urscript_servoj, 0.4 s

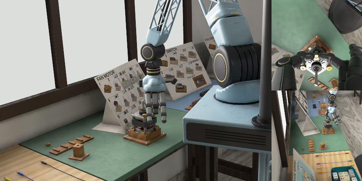R joints 50 35 18 126 -27 22 -127, 483 -291 918, 1 0 -100, -45 89 0, 10, tips 0 -19 156, 30 109 169, 0 14 158, -30 111 168. Torso joints 580. Base. Camera -184 1257 1524, 42 -86 -29, -90 -42 -6
servoj([0.8757, 0.6099, 0.3157, 2.2002, -0.4669, 0.3885, -2.2195])
rq_move(239)
set_thumb([0.000, -0.019, 0.156])
set_index([0.030, 0.109, 0.169])
set_middle([0.000, 0.014, 0.158])
set_ring([-0.030, 0.111, 0.168])
set_torso([0.580])
set_base([0.000, 0.000, 0.0000])

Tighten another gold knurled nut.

servoj([0.8782, 0.6145, 0.3303, 2.1924, -0.4874, 0.4031, -2.2566])
rq_move(212)
set_thumb([0.000, -0.025, 0.158])
set_index([0.030, 0.124, 0.156])
set_middle([0.000, 0.024, 0.160])
set_ring([-0.030, 0.125, 0.158])
set_base([0.000, 0.000, 0.0012])
